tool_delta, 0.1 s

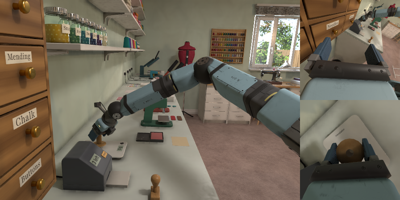R -231 382 957, -56 76 33, 51 0 86, 61. L -124 221 106, -37 7 93, 91 -14 38, 94. Camera 465, 1 22 98, 100 -3 0

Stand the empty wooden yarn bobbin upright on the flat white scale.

R495499515500500499490 L501501500500500500500
